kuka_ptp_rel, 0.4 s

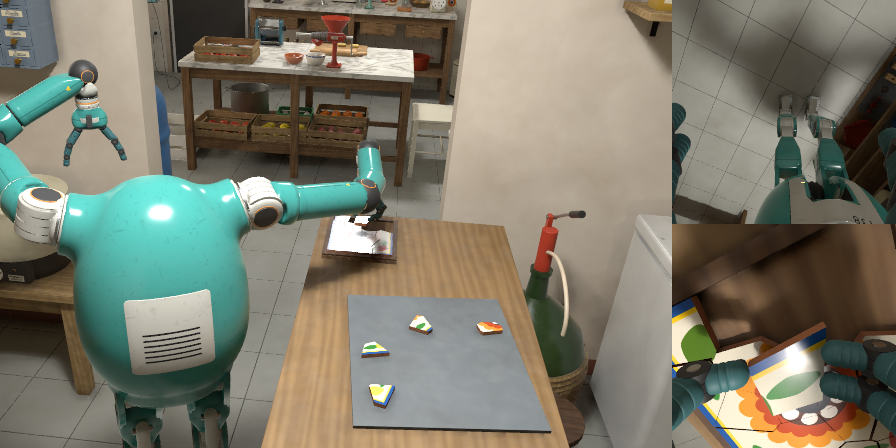R joints 23 79 -4 64 76 -96 118, 366 -670 52, 0 1 -100, -73 -69 0, 43, tips 0 -30 130, 12 30 131, -12 30 131. L joints 100 52 -50 96 -75 115 -18, 420 128 314, 0 0 -100, 0 -100 0, 126, tips 0 75 145, 12 -74 147, -12 -74 147. Torso joints 485. Base. Camera -1354 58 993, 83 -31 -46, -32 -94 4

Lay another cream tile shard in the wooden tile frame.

R: PTP_REL {A1 17.28, A2 -6.54, A3 -10.43, A4 -16.78, A5 -6.68, A6 0.83, A7 -1.52}
R: GRIP(28.0)
L: PTP_REL {A1 -0.12, A2 -0.08, A3 -0.08, A4 0.01, A5 -0.02, A6 -0.07, A7 0.02}
